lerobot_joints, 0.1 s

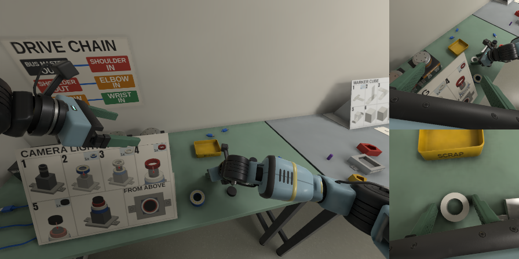R joints 79 35 -80 105 -145 69 58, 545 -110 16, 54 15 -83, 28 -96 1, 69. L joints 89 57 -42 133 77 -76 -161, 456 168 336, 59 -51 -63, -73 -67 -14, 110. Torso joints 464. Base. Camera 163 -3 547, 80 -3 -60, -4 -100 0
{"right_j1.pos": 78.6, "right_j2.pos": 34.5, "right_j3.pos": -80.3, "right_j4.pos": 104.9, "right_j5.pos": -144.8, "right_j6.pos": 69.2, "right_j7.pos": 58.1, "right_grip.pos": 63, "left_j1.pos": 88.9, "left_j2.pos": 56.7, "left_j3.pos": -41.7, "left_j4.pos": 132.6, "left_j5.pos": 77.1, "left_j6.pos": -75.9, "left_j7.pos": -160.6, "left_grip.pos": 100, "t1.pos": 464.4, "forward.pos": 0.0, "left.pos": 0.0, "turn_left.pos": 0.0}

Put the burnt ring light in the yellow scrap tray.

{"right_j1.pos": 79.3, "right_j2.pos": 34.7, "right_j3.pos": -79.8, "right_j4.pos": 105.8, "right_j5.pos": -143.9, "right_j6.pos": 70.2, "right_j7.pos": 58.0, "right_grip.pos": 63, "left_j1.pos": 88.9, "left_j2.pos": 56.7, "left_j3.pos": -41.7, "left_j4.pos": 132.6, "left_j5.pos": 77.1, "left_j6.pos": -75.9, "left_j7.pos": -160.6, "left_grip.pos": 100, "t1.pos": 464.4, "forward.pos": 0.0, "left.pos": 0.0, "turn_left.pos": 0.0}
